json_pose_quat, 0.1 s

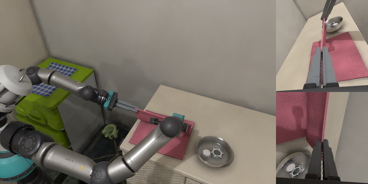R 389 -617 142, 73 3 -68, 68 3 73, 3. L 379 -404 144, 22 -94 -27, -93 -12 -36, 2. Camera -253 -767 878, 66 36 -65, 45 -89 -4
{"right": {"position": [0.389, -0.617, 0.142], "rotation": [0.279, 0.635, 0.661, 0.287], "gripper": 0.003}, "left": {"position": [0.379, -0.404, 0.144], "rotation": [0.277, 0.520, -0.604, 0.536], "gripper": 0.002}}

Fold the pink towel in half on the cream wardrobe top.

{"right": {"position": [0.358, -0.619, 0.104], "rotation": [0.271, 0.632, 0.669, 0.283], "gripper": 0.000}, "left": {"position": [0.348, -0.406, 0.105], "rotation": [0.250, 0.462, -0.664, 0.532], "gripper": 0.000}}
